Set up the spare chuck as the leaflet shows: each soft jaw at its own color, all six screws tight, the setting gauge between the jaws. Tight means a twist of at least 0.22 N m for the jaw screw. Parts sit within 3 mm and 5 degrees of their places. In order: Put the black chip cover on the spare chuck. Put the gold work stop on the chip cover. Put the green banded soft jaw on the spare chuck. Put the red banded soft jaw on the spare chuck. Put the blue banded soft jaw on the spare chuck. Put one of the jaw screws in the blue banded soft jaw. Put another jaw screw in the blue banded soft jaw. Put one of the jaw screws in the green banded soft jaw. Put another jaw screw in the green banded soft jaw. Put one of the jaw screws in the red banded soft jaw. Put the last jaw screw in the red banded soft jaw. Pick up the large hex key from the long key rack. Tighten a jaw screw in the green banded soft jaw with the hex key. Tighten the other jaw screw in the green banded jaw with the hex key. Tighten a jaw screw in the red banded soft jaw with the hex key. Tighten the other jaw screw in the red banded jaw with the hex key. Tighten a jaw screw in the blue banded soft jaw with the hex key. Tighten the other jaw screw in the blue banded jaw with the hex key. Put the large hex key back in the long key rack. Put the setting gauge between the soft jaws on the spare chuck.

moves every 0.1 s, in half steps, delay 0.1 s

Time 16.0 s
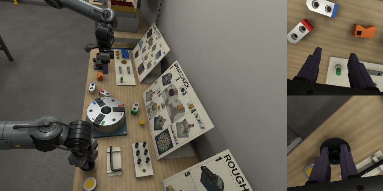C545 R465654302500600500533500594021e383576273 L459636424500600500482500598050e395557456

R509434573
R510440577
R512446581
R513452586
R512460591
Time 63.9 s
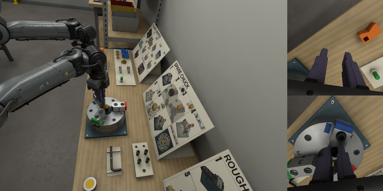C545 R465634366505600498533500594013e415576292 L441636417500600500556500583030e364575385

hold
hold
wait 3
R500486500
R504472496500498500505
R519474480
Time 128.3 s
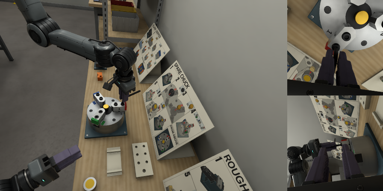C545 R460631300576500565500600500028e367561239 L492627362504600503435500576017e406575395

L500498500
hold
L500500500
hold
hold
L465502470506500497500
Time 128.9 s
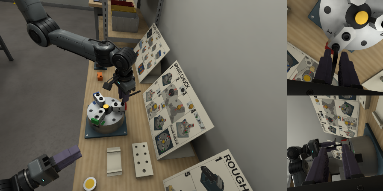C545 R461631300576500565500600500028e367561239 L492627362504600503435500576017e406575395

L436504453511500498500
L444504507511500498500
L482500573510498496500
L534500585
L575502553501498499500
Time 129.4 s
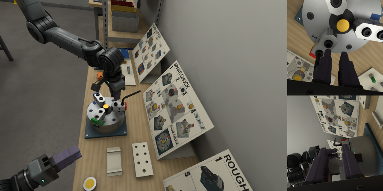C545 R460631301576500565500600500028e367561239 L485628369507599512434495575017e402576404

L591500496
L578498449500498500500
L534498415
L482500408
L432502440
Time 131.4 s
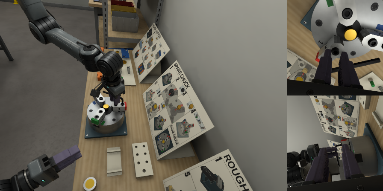C545 R460631300576500565500600500028e367561239 L483629366507599512429496571018e402576404

L577500549500498500500
L595498503
L575498448
L538500414501498499500
L480500413
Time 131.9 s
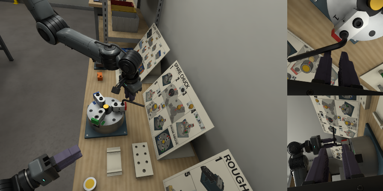C545 R461631300576500565500600500028e367561239 L500629360507599513428496570017e417571395

L432500437499498499500
L407502487
L413502538
L455502578500498500500
L505502595
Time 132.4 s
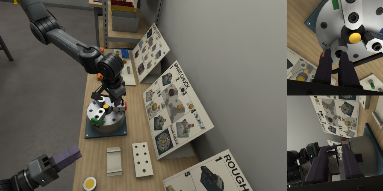C545 R460631300576500565500600500028e367561239 L482629361508599512427497569017e402576404

L557500569
L589500530501498501500
L588498472
L562498428500498500500
L506500411
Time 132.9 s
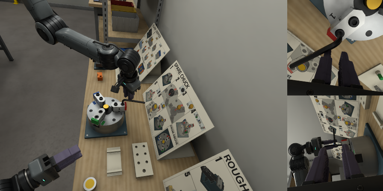C545 R461631300576500565500600500028e367561239 L500629363506599512426496567017e416572396

L454500420500498497500
L417502462
L406502512500498500500
L433502563
L477502591499498501500
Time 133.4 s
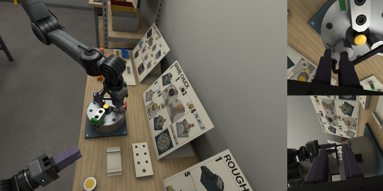C545 R460631300576500565500600500028e367561239 L483629359507599512425497566017e404576402

L533502584496498504500
L569502559493498504500
L555498528
hold
L499502501
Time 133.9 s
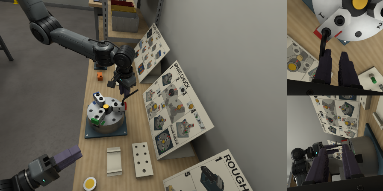C545 R461631300576500565500600500028e367561239 L492629372505600508424498565017e405575401

hold
L501498501
L497482503
L493466504500500500507
L498472483496500504500
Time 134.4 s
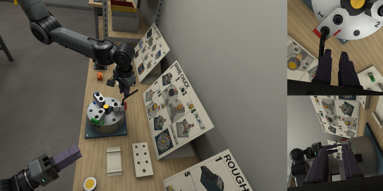C545 R460631300576500565500600500028e367561239 L492625373505599509424498565017e405576402

L505486455488500508500
L507500448487500506500
L500514462491500505500
L498522480
L499522493499500501476
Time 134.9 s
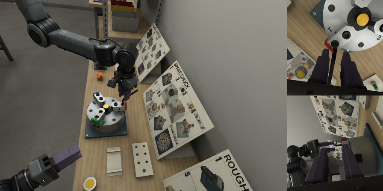C545 R460631300576500565500600500028e367561239 L492627362500600500424500565024e407575393

L500518500
hold
L500502500
hold
hold
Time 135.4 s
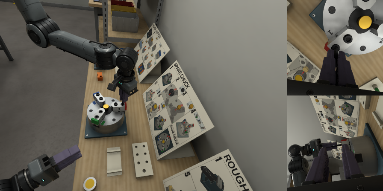C545 R461631300576500565500600500028e367561239 L492629362500600500424500565008e407575393

hold
hold
L501500499500516497500
L501500499500530497500
L501500499500534497500
L500500497502534496500
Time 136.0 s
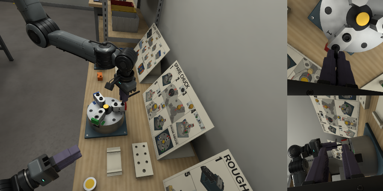C545 R460631300576500565500600500028e367561239 L492629362501600501437500578007e406575393

L500500497502536496500
L501500499501536499500
L501500499501536499500
L501500499501534499500
L501500499501522499500
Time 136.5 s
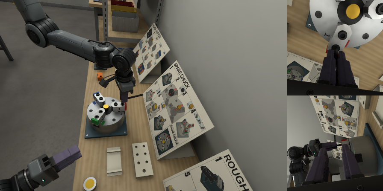C545 R460631300576500565500600500028e367561239 L492629362505600501464501593008e405575394

hold
hold
L500500500503486500500
L500500500503470500500
L500494500500476500500
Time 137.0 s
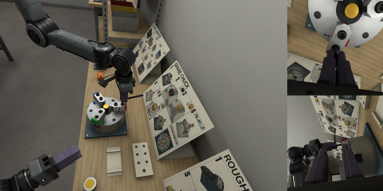C545 R461631300576500565500600500028e367561239 L492629362504600503454500589007e406575395

L500486500500488500500
L494476500500486500500
L486470502500478500500
L473478503500474500500
L467490503500474500500
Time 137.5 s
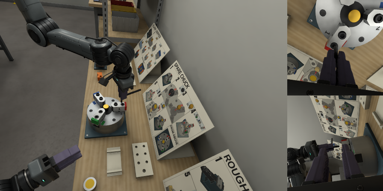C545 R461631300576500565500600500028e367561239 L489623362504600503440500580007e404576397

L477498499499484501500
L494498500
hold
L500500500
L497502500
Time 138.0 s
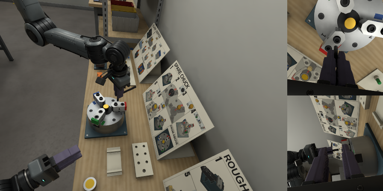C545 R461631300576500565500600500028e367561239 L486622362504600503435500576007e402576398

L493508495
L489514491
L490516492
L497512497
L500510500
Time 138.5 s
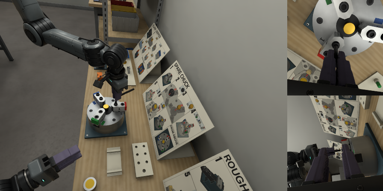C545 R460631300576500565500600500028e367561239 L484626361504600503435500576007e401577398

L500508500
L500506500
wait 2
L500502500
L500500500501498499500
L499500499501492499500
L499502499500490500500
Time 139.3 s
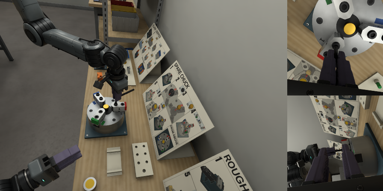C545 R461631300576500565500600500028e367561239 L484626361504600504434500575007e401577398

L501502499500506500500
L501502499500520500500
L501502501500504500500
L500502503500484500500
L499502501500496500500
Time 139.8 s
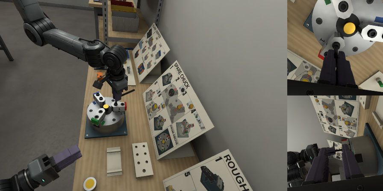C545 R460631300576500565500600500028e367561239 L485626361504600504434500575007e401576398

L499504501500518500500
L497504500500510500500
L499506499500494500500
L499506499500492500500
hold
